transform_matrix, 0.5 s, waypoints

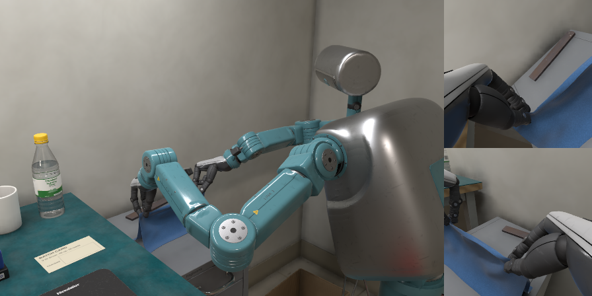R 548 320 100, -10 61 -79, 96 28 9, 0, tips 16 38 126, 17 53 126, 6 45 64. L 552 504 99, 9 0 -100, -100 3 -9, 0, tips 14 -39 126, 21 -51 126, 3 -50 125. Camera -351 1026 631, 70 -63 -32, -67 -74 -1
right matrix: -0.278 0.955 -0.101 0.548 0.742 0.281 0.609 0.320 0.610 0.094 -0.787 0.100; gripper: 0.000; thumb: 0.016 0.038 0.126; index: 0.017 0.053 0.126; middle: 0.006 0.045 0.064
left matrix: -0.030 -0.996 0.090 0.552 -1.000 0.029 -0.003 0.504 0.000 -0.090 -0.996 0.099; gripper: 0.000; thumb: 0.014 -0.039 0.126; index: 0.021 -0.051 0.126; middle: 0.003 -0.050 0.125

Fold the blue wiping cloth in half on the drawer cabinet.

right matrix: -0.344 0.938 -0.049 0.561 0.701 0.291 0.651 0.319 0.625 0.189 -0.757 0.156; thumb: 0.016 0.049 0.122; index: 0.018 0.042 0.122; middle: 0.006 0.044 0.064
left matrix: -0.030 -0.981 0.192 0.566 -1.000 0.029 -0.006 0.504 0.000 -0.192 -0.981 0.157; thumb: 0.017 -0.060 0.118; index: 0.020 -0.038 0.121; middle: 0.004 -0.046 0.123
